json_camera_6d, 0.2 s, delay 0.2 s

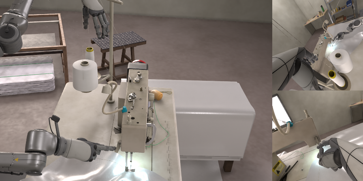R -144 207 1243, 35 12 93, 89 28 -37, 0, tips 27 85 102, 31 118 131, 5 43 71, -10 41 63. L -187 -255 1443, -5 85 53, -67 -42 61, 104, tips 9 10 133, 25 -112 135, 6 -113 135, -11 -113 131. Camera 936, 5 -85 -53
{"right": {"position": [-0.144, 0.207, 1.243], "rotation": [0.299, -0.954, 0.004, 0.886, 0.276, -0.372], "gripper": 0.000, "thumb": [0.027, 0.085, 0.102], "index": [0.031, 0.118, 0.131], "middle": [0.005, 0.043, 0.071], "ring": [-0.010, 0.041, 0.063]}, "left": {"position": [-0.187, -0.255, 1.443], "rotation": [-0.737, 0.329, -0.591, -0.674, -0.421, 0.607], "gripper": 0.104, "thumb": [0.009, 0.010, 0.133], "index": [0.025, -0.112, 0.135], "middle": [0.006, -0.113, 0.135], "ring": [-0.011, -0.113, 0.131]}}

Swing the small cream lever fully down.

{"right": {"position": [-0.173, 0.199, 1.242], "rotation": [0.306, -0.952, 0.001, 0.885, 0.284, -0.370], "gripper": 0.000, "thumb": [0.027, 0.085, 0.102], "index": [0.031, 0.126, 0.129], "middle": [0.006, 0.043, 0.069], "ring": [-0.010, 0.041, 0.063]}, "left": {"position": [-0.187, -0.255, 1.441], "rotation": [-0.737, 0.329, -0.590, -0.674, -0.420, 0.608], "gripper": 0.104, "thumb": [0.009, 0.010, 0.133], "index": [0.025, -0.112, 0.135], "middle": [0.006, -0.113, 0.135], "ring": [-0.011, -0.113, 0.131]}}
